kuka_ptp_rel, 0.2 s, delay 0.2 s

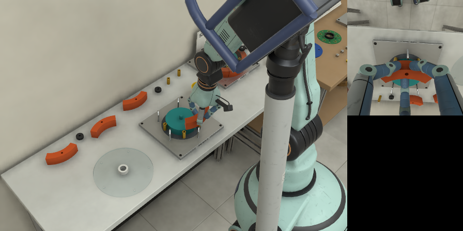R joints 9 3 144 2 22 -65, 283 -50 953, 8 -2 -100, 58 81 3, 23, tips 0 -17 145, 15 9 145, -21 12 146. Torso joints 288. Base. Camera -211 755 1932, 42 -55 -72, -79 -61 1

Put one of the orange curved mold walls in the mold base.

PTP_REL {A1 -0.31, A2 0.30, A3 0.33, A4 -0.10, A5 -0.64, A6 0.39}
GRIP(8.4)
